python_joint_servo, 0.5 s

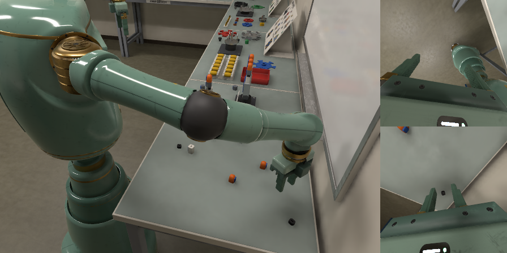R joints 93 60 -113 66 -101 75 -112, 511 -503 105, 5 0 -100, 99 11 5, 36. L joints -33 80 58 128 151 -142 87, 292 437 304, 0 0 -100, 0 -100 0, 110. Torso joints 367. Base. Camera 45 -850 711, 33 72 -61, 91 -42 0
right.servo_j([1.618, 1.045, -1.976, 1.160, -1.769, 1.301, -1.958])
right.gripper.move(0.036)
left.servo_j([-0.583, 1.389, 1.021, 2.240, 2.637, -2.480, 1.515])
left.gripper.move(0.110)
torso.move(0.367)
base.move(0.000, 0.000, 0.000)

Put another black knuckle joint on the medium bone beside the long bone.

right.servo_j([1.379, 0.915, -1.893, 0.671, -1.543, 1.235, -2.430])
left.servo_j([-0.584, 1.387, 1.022, 2.240, 2.638, -2.482, 1.516])
